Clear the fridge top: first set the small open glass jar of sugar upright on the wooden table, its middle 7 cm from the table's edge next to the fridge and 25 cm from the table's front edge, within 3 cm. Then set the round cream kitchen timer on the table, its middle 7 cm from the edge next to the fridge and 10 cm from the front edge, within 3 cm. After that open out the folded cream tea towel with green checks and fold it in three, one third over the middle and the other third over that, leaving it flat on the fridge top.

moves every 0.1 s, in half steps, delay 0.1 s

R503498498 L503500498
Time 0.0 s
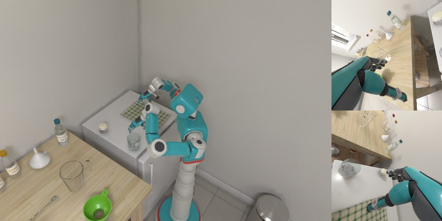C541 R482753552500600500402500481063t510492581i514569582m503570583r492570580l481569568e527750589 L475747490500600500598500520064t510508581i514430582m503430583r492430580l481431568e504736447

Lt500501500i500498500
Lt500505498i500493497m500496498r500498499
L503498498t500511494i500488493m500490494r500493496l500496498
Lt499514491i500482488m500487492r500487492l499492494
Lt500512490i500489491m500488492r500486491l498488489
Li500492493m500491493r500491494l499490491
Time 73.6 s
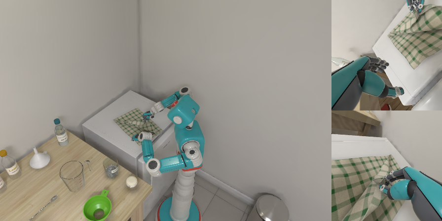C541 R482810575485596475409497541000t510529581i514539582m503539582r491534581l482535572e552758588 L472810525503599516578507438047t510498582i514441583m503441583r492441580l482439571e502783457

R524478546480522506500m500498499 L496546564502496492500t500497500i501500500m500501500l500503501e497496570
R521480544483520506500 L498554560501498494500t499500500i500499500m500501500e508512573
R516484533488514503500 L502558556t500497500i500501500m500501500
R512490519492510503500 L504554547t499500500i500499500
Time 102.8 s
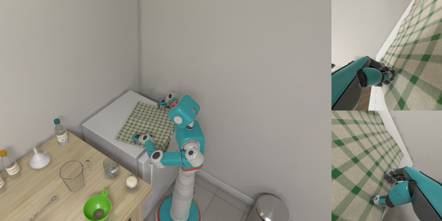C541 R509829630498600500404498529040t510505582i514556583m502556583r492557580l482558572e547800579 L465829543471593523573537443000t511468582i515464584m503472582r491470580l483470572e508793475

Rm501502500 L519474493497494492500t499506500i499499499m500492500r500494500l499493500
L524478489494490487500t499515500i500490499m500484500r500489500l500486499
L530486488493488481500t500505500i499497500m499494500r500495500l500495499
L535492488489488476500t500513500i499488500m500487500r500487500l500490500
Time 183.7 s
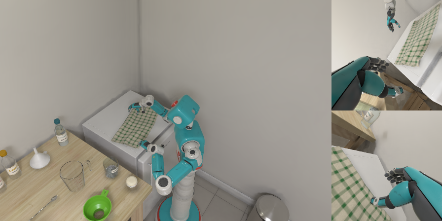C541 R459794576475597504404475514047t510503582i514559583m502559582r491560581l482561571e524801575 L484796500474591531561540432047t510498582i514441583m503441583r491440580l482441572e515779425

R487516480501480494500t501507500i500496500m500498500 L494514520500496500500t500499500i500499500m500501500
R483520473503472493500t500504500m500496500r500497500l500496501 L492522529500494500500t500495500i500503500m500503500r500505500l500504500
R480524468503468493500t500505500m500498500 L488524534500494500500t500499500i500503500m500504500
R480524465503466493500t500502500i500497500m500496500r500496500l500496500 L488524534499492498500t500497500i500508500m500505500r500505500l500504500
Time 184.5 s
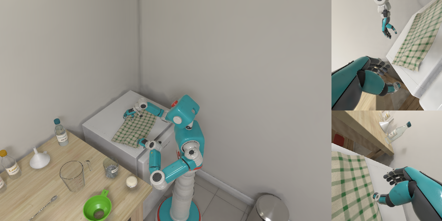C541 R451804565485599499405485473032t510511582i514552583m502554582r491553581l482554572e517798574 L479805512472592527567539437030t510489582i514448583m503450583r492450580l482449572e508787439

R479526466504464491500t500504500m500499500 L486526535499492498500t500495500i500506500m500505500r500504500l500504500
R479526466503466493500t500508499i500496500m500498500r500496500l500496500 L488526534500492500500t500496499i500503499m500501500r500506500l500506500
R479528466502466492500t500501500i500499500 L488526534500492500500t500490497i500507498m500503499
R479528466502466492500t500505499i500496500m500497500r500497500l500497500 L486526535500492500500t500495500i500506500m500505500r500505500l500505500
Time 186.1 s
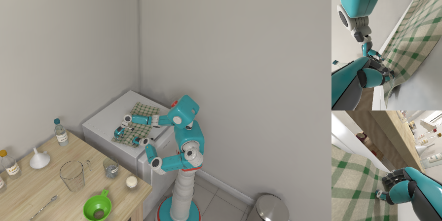C541 R438829546498600498428497430020t510516582i513546583m502546582r491547581l482548572e503799560 L466830536470593524574538444000t509470582i514466583m502467583r491469581l482467572e509798467

R499504503i501501500 L505504497
R498504504 L508504495
R495504503 L510502494
R495502503t499499500i500501500m500501500 L508502495
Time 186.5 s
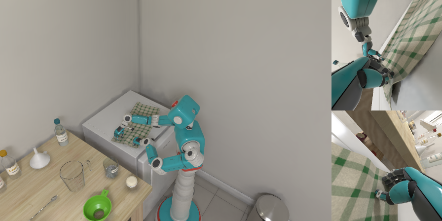C541 R438829546498600498428497430020t511516582i514546583m502546582r491547581l482548572e501798560 L467830536470593523573538444000t508469581i513467583m502467583r491471581l482470572e510798467

R495502503 L508504495
R497504502t498499500 L508504495e497496495
R497504502m500501501 L508504495r502503498e497496495
R499502503 L507502496
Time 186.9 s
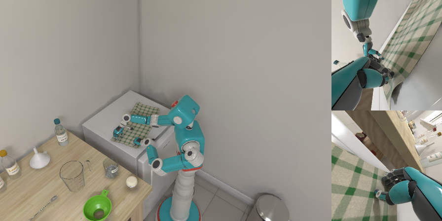C541 R436829547498600498428497430020t512515582i515545582m503546582r491547581l482548572e500797559 L468830535470592523573538444000t508469581i513467583m502465584r490469582l482470572e509798466

R499496503t496500500i499502501 L505496497
R501486502t495500500i499503501 L505484497
R506468501500502500500 L508468495r500501499
R512452504501504502500t500498500i499503500m500502500r500502500l500502500 L513454487500502500500
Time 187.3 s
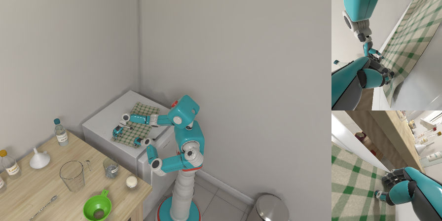C541 R435827548498600498428498430022t508515582i514547583m503547583r491547581l482548572e500796560 L469828535471593523574537444000t508469581i513467583m502467583r493473580l482470572e508797464

R524444516499508503500i500502500 L520446468500504500500t503496498i500503498m501502498r499496501l499498500
R534440528498514504500t502495500i500504499m500505499r500505500l500505500 L527444452501508502500t502503500i501498500m500498499r499492501l499495500
R546436542496522505500 L529442437501510502500t502514501i501487501m500488500r499481502l499485500
R554434551494526506500t501495500i500504500m500505500r500505500l500505500 L531442429501512502500t502507501i501493501m500494500r500494500l500492500
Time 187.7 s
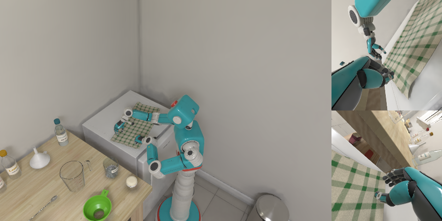C541 R440816552496600497423495436028t509512582i514550583m503550583r491550581l482552572e506796568 L473817528471592525571538441000t508472581i513467583m502465582r492467580l482467572e507793453

R559434555495528508500t500495500i500504500m500505500r500505500l500505500 L535442424501512502500t501516501i500483500m501487500r500488500l500485500e505460414
R560436557497526507500t500495500i500505500m500505500r500505500 L536442423503514501500t500504500i500496499m501497500r501497499l500495500
R556438555496526505500t500495500i500505500m500505500r500505500l500503500 L535444424503514501500t500514500i500487499m500486500r501488500l500487500
R551442551496524505500t500495500i500505500m500504500r500504500l500502500 L532448428501512502500t500502500i500499499m500497500r500496500l500495500
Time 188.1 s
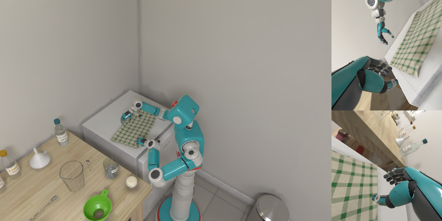C541 R452802564490599496413490453040t510506582i514556583m502556583r491556581l482558572e517794578 L479805512473592529565540435021t510484582i514453583m503454583r492455580l481453573e510785435

R539456539498518504500m500503500l500503499 L525460446501508502500t500512500i500488500m500488500r500489500l500488499
R528472525499512503500 L518472465501506502500r500490500l501492499
R515486512 L508486483
R507494503500502500500 Li500497499l500498499
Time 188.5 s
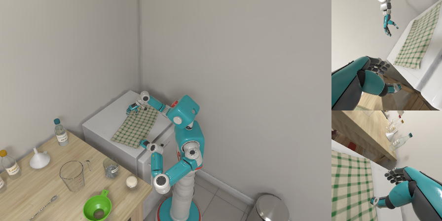C541 R459794571487599495408486464047t510502582i514560583m502559583r491559581l482559572e521793580 L484797502473591531560541432044t510496583i514442583m503442583r492443581l482440572e514780426

hold
Ll500499500
hold
hold
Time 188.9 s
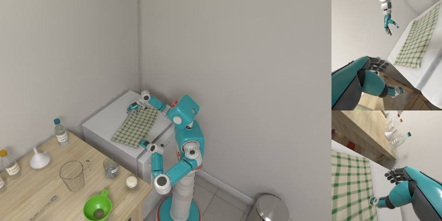C541 R459794572487599495408486464048t510502582i514560583m502560583r491560581l482559572e521793580 L483797502473591531560541432047t510497582i514440582m503441583r492441581l482440572e514780426

hold
hold
hold
hold
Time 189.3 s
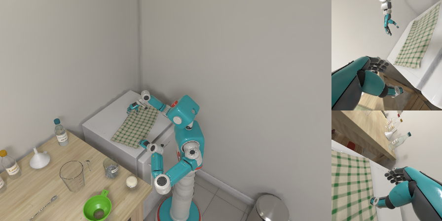C541 R459794572487599495408486464048t510502582i514560583m502560583r491560581l482559572e521793580 L483797502473591531560541432047t510498582i514440582m503441583r492441581l482439571e514780426

hold
hold
hold
hold
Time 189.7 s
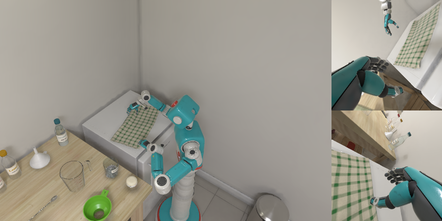C541 R459794572487599495408486464048t510502582i514560583m502560583r491560581l482559572e521793580 L483797502473591531560541432047t510498582i514440582m503441583r492441581l482439571e514780426

done
